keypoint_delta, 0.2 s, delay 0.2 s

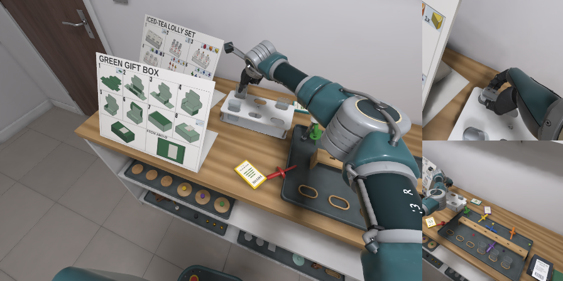R 124 459 632, -24 97 10, 42 1 91, 23, tips 15 26 124, 24 63 126, 6 64 125, -10 43 56, -22 42 51. Base. Head 15 52. Camera 1446, 0 79 61, 100 0 0

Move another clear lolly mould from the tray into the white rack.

R500515500506501513494501486t502518495i499490497m500493497r500500500l501499501 B500500500
